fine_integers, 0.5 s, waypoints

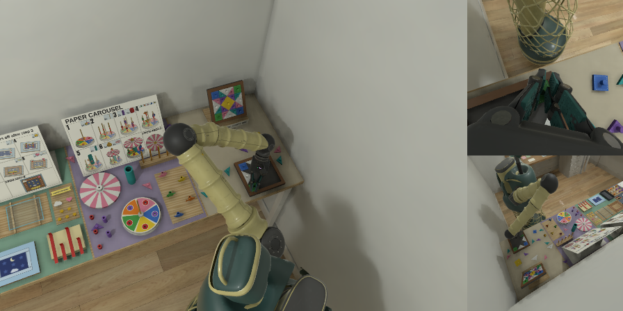R 239 -513 850, -15 47 -87, 95 31 0, 10. Base. Camera 63 311 2452, 18 -49 -85, -87 -49 10
23921,-51324,85024,-15840,-21756,-4195,1000,0,0,0

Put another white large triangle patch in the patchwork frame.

23926,-51263,84888,-15778,-21698,-4295,2500,22,1,3
